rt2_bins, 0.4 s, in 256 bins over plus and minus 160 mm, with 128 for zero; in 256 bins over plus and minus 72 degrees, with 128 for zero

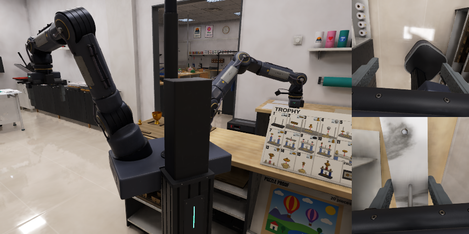R -9 -732 1029, 0 0 -100, 65 -76 0, 58. L 277 439 1184, 0 0 -100, 50 -86 0, 110. Base. Camera -768 320 1361, 88 -40 -27, -42 -91 0

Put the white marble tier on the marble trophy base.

0 128 128 128 128 128 128 95 128 128 128 128 128 128 0 128 128 128
